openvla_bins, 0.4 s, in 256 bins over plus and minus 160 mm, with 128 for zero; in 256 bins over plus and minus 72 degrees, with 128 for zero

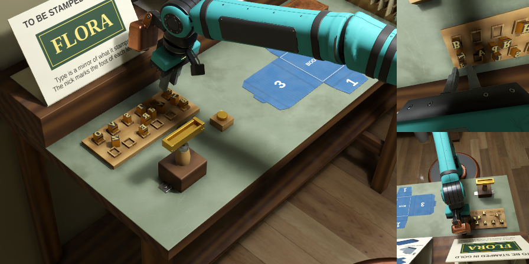R -71 -118 1557, -19 59 79, -69 49 -53, 21. Base. Camera 1059, 3 -72 -69

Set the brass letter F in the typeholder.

128 135 135 128 128 128 48 128 128 128
